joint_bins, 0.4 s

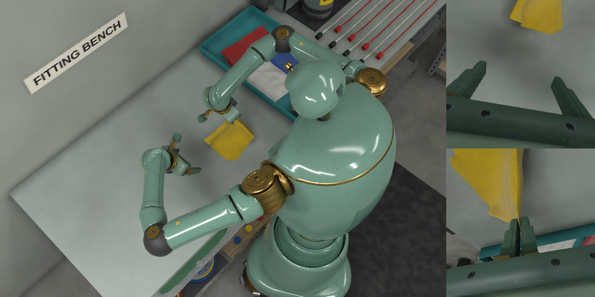R joints 104 0 -111 87 129 -109 35, 472 -18 876, -2 -35 -94, 100 -7 0, 4. L joints 66 65 -74 109 120 -66 -41, 469 215 852, 0 -60 -80, -100 1 0, 100. Torso joints 288. Base. Camera -161 704 2330, 34 -36 -87, -72 -69 1

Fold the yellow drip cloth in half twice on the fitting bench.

152 99 117 113 175 96 139 15 126 131 131 126 138 128 119 242 128 128 128 128
